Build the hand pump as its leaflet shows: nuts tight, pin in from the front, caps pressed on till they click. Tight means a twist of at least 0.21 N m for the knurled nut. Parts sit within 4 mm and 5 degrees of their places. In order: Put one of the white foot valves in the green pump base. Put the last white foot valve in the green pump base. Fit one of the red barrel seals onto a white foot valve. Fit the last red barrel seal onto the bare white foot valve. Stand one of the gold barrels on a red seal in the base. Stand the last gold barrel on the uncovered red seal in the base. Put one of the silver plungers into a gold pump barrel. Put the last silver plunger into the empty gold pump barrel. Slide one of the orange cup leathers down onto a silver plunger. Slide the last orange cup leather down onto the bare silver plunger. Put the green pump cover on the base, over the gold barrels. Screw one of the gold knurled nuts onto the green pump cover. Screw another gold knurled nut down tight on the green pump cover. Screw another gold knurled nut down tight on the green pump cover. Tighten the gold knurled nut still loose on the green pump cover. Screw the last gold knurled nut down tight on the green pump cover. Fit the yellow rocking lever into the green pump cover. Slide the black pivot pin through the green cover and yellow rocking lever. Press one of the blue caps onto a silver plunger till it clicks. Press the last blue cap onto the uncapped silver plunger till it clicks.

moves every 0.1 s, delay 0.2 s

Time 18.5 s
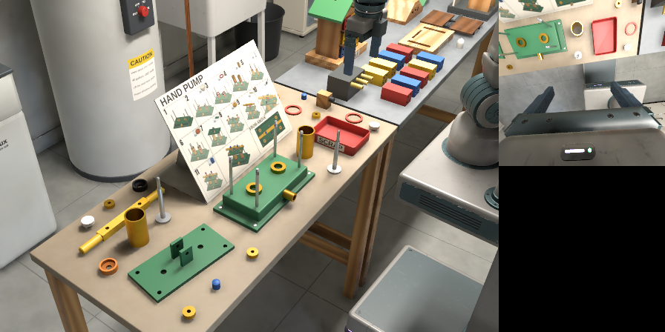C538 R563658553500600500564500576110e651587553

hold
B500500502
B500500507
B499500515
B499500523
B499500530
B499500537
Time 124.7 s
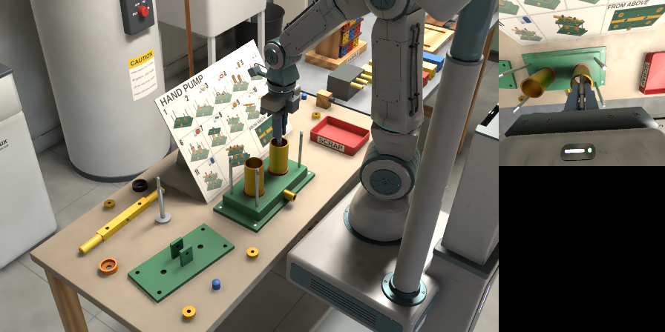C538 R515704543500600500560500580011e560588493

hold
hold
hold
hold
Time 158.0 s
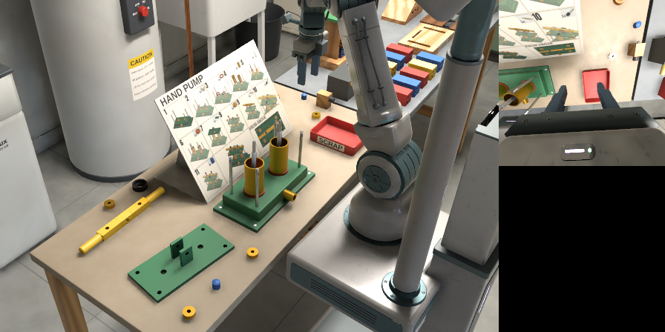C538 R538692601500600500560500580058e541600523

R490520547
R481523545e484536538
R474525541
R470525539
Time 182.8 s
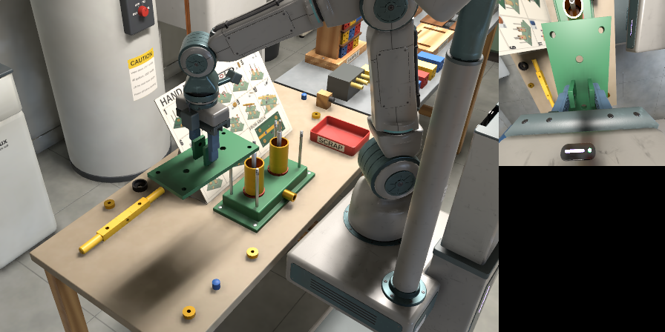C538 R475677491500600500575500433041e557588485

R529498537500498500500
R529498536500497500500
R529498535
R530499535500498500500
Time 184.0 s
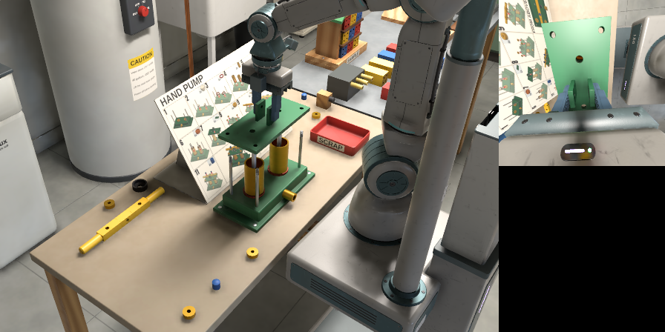C538 R507682531500600500581500441041e575587488

R500501500
R500498500
hold
hold
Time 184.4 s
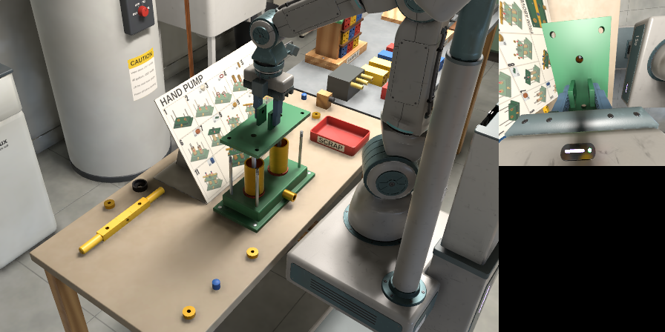C538 R507684531500600500581500441041e574587488

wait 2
R501500501
R501502501
R501505501
R500506500
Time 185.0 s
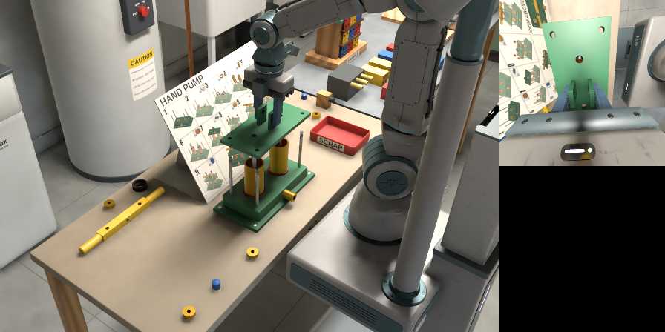C538 R507685531500600500581500441041e574587488

R501507500
R501506500
R501506500
R501506500
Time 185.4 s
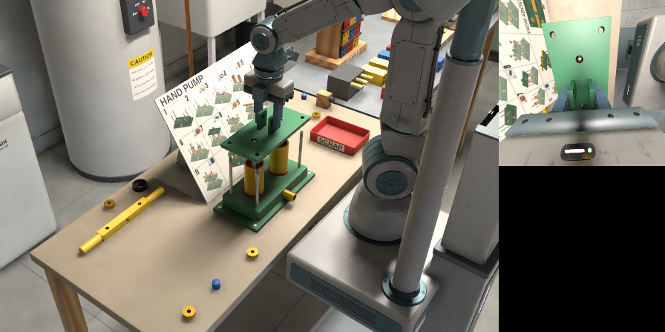C538 R507688531500600500581500441041e572587489

R500506500
R500505500
R500503500
R500501500
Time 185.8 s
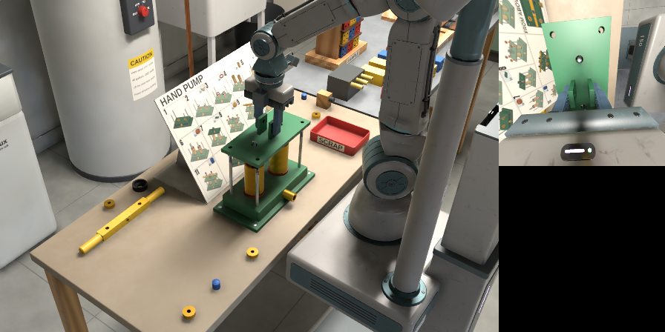C538 R507692531500600500581500441041e570587489

hold
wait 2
R500498499
hold
hold
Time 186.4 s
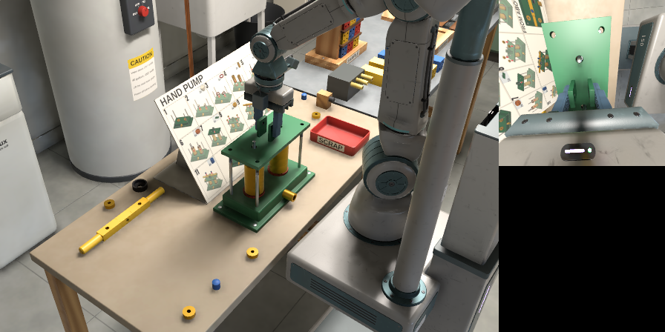C538 R507692531500600500581500441041e569587489

hold
R500499500
R501500500
R501501500
R501501500
R500501500
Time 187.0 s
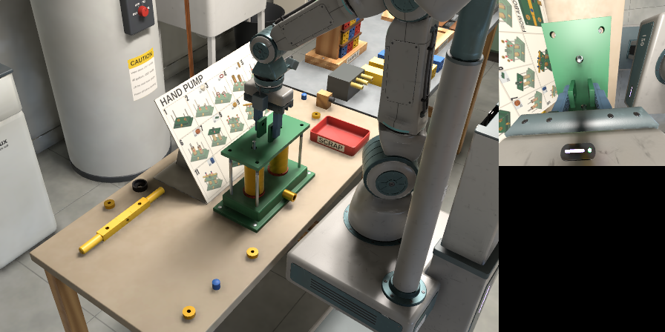C538 R507693531500600500581500441041e569587489

R500501500
R500501500
R500501500
hold
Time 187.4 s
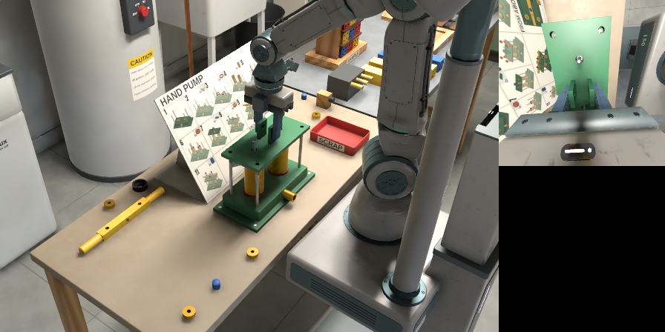C538 R507695531500600500581500441041e568587489

hold
hold
R501499499
R501500499
R501500500
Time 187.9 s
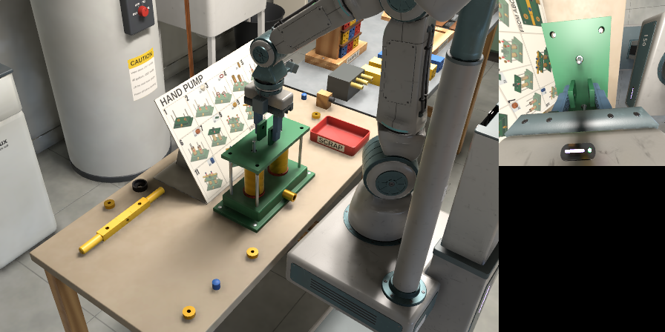C538 R507695531500600500581500441041e567587489

R500500501
R500500500
R501500500
R501501500
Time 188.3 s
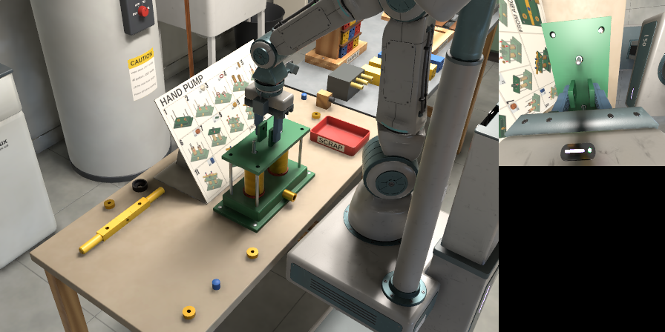C538 R507696531500600500581500441041e566587489

hold
hold
R501498500
hold
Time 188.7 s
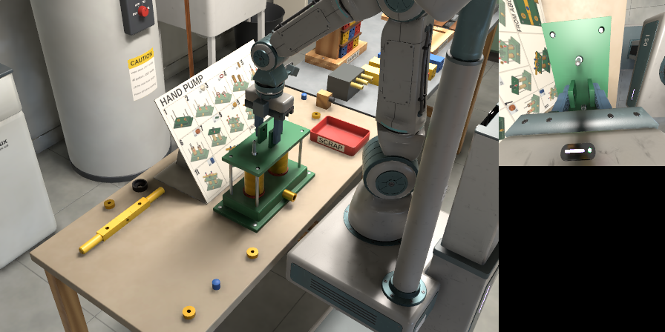C538 R507697531500600500581500441041e566587490

hold
R500500500
R500502500
R500504500
R500505500
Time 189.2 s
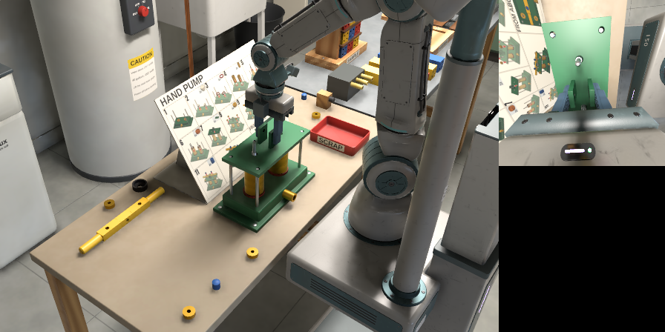C538 R507698531500600500581500441041e565587490

R500505500
R500504500
R500502500
R500501500
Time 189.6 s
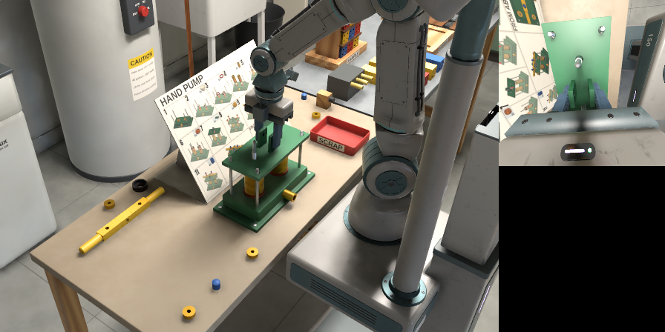C538 R507701531500600500581500441041e563588490

R500501500
R500501500
R500501500500500500500
hold
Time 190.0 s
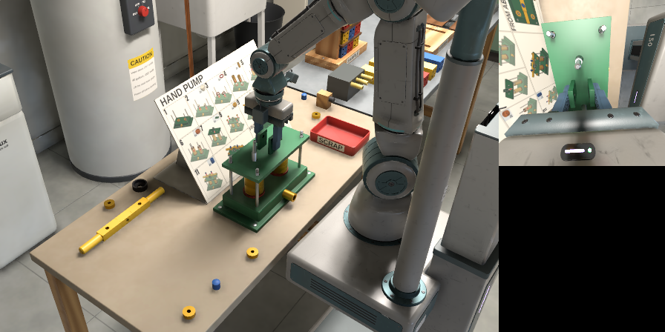C538 R507702531500600500581500441041e562588490

R499501499
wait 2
R500500500
R500501500500500500515
R500500500500500500513
hold
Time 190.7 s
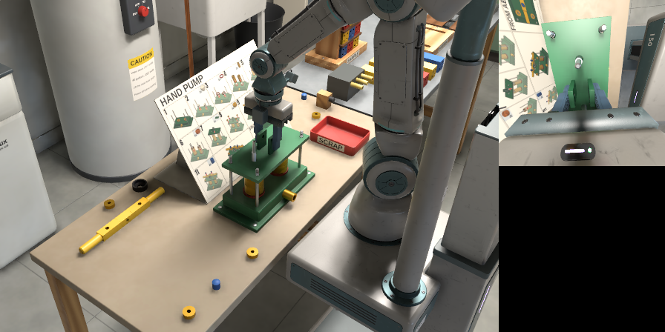C538 R507702531500600500581500441056e562588490

hold
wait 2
R500499500
R500494500
R500488500
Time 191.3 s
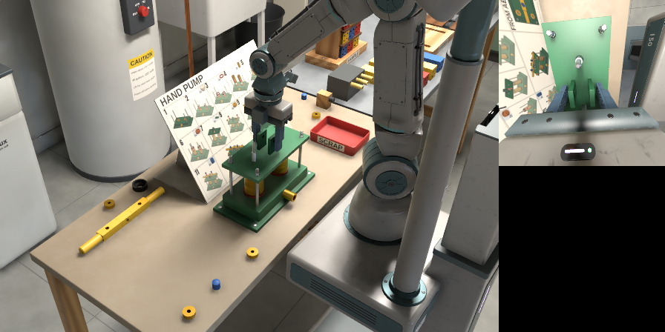C538 R507702531500600500581500441054e562588490

R500479500
R500473500500499500500
R500472497500495500500
R499475493500490500500
